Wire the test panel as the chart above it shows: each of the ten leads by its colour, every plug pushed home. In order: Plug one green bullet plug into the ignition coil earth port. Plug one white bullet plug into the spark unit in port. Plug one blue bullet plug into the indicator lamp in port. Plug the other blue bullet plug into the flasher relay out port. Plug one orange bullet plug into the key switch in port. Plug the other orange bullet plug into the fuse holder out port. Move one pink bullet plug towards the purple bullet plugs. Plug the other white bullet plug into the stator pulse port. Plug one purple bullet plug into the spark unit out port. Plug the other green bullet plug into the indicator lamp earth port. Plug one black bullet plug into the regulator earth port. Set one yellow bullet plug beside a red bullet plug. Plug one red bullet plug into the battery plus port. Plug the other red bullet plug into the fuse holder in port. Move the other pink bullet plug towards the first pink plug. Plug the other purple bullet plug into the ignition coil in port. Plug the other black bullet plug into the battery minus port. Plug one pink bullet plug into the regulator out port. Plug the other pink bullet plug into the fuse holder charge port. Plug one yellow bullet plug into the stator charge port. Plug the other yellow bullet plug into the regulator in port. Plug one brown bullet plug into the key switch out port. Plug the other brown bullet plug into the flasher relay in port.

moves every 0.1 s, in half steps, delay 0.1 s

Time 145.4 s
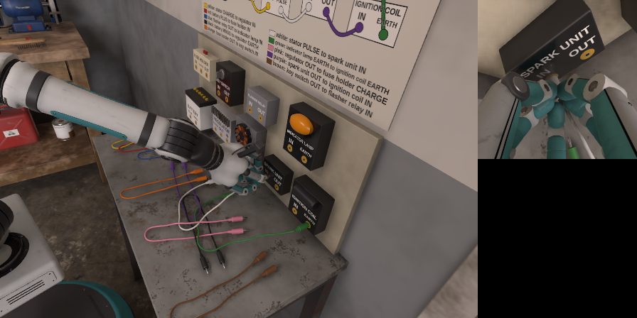C536 R516620395567564538445577468012t500486645i512496645m510510645r491510645l488496645e379546360

R484484490t500498500i503499501m501503501r498503501l496499501
R486484491t500496500i505498500m502504500r497504500l495498500
R490490492t500494500i506498500m503505500r496505500l494498500
R486490493t500492500i508497500m505507500r495507500l492497500
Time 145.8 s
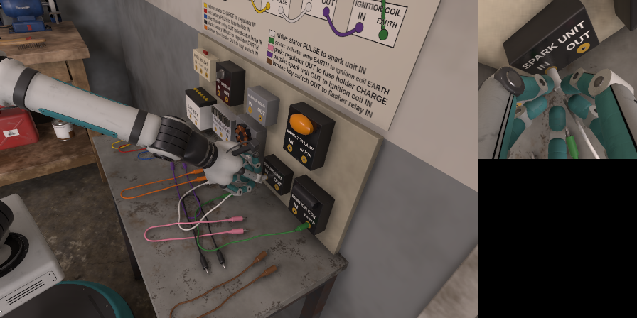C536 R513617393567564538445577468023t500480646i518494646m512516647r488516647l481494646e375545360

R483488489t500494500
R481486489
R483486489
R488490493
